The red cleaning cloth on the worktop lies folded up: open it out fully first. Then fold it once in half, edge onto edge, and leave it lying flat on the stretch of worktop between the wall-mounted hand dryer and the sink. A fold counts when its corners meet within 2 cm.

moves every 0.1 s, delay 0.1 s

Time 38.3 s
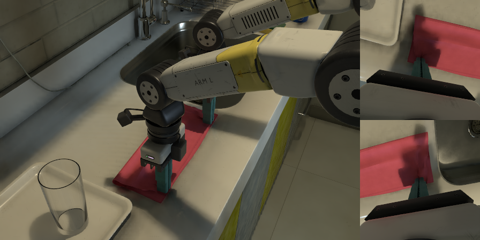C539 R520662452501600501543499590002e593558416 L491661392499600500543501590002e556556344

hold
hold
hold
L501499499500500500500
hold
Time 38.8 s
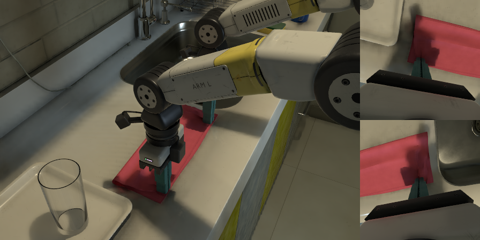C539 R520662452500600499543501590002e593558417 L491661392500600500543500590002e556556344

hold
hold
R501500500500500500522 L501500499500500500522
hold
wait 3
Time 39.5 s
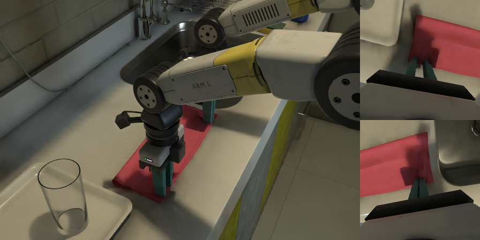C539 R520662453500600499543500590020e593558417 L491661392500600500543500590024e556556344

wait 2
L501501499
R502500500 L501502498
R503500502 L500503496
R503501504501500500500 L499503493
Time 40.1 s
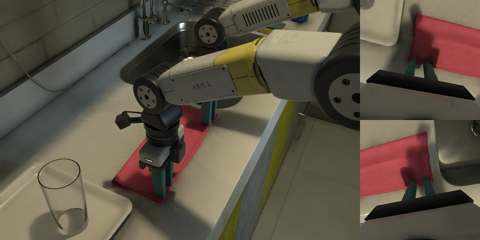C539 R521662453500600499543501590024e593558417 L491661392500600500543500590024e556556343

R504501506 L497503490500499499500
R505500508 L496503488
R506499511 L496502487499500500500
R507496510501501500512 L497499486499500500512
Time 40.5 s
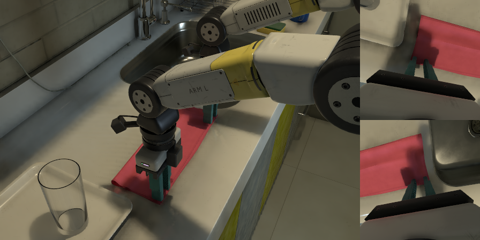C539 R522662457500600500543500590024e594558419 L489661388500600500543500590024e555556341

R507484505 L500487489
R507471499500500500534 L504472493500500500534
R509459492 L511459497
R512454487500500500540 L517453499500500500540
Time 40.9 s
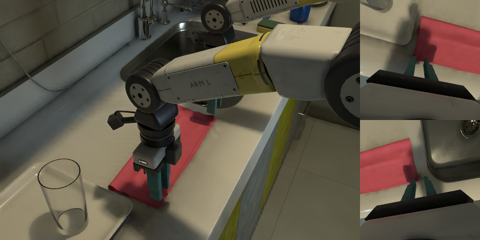C539 R525650457500600500543500590049e599552417 L491651385500600500543500590047e559550338

R513451484500500500531 L520451499500500500533
R513452484 L520452500
R511461487 L516461500
R507473490 L512473500
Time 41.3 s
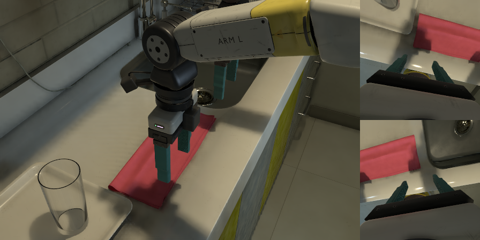C539 R530630451500600501543500590080e607541411 L499631385500600500543500591080e567540334

R504486495 L507487499
L502495499
L501499499
R501500499
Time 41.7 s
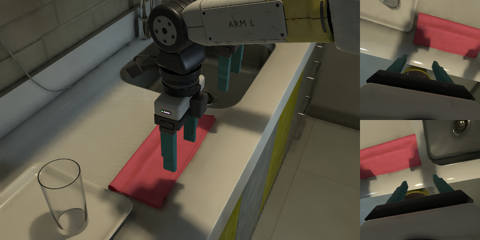C539 R531627450500600500543500590080e608540411 L500627385500600500543500590080e569539333

hold
hold
hold
hold
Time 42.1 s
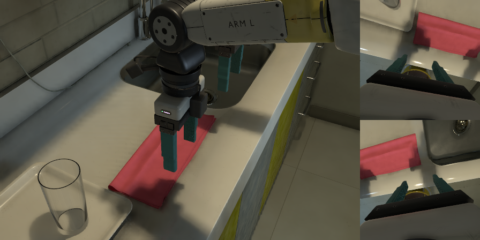C539 R531627449500600500543500590080e609540411 L501627385500600500543500590080e569539333

hold
hold
hold
hold
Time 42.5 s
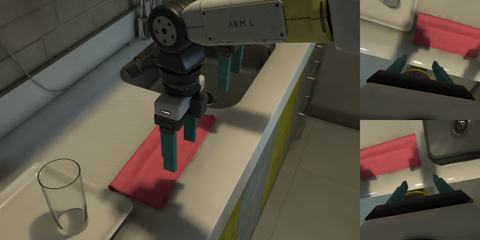C539 R531627449500600500543500590080e609540411 L501627385500600500543500590080e569539333

done
